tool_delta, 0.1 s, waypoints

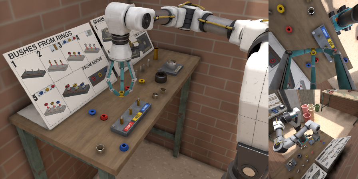R -48 487 742, 0 100 0, -3 0 -100, 18, tips 0 -16 200, 13 8 200, -13 8 200. Base. Camera 573, 0 54 84, 100 0 0

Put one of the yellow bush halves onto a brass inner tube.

R526535502500501501486t500504499i495497498m507496498 B500500500
